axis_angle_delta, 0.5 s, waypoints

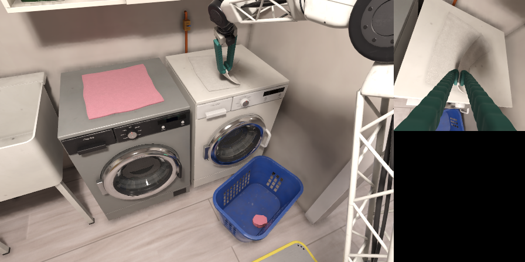R 1045 -78 973, 46 -34 -82, -1 -92 38, 4. Camera 151 467 1518, 65 -29 -70, -38 -92 3

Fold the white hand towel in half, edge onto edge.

position: -0.1 4.6 -5.3; rotation: -0.58 0.75 -0.32 3.7; gripper: 0.7
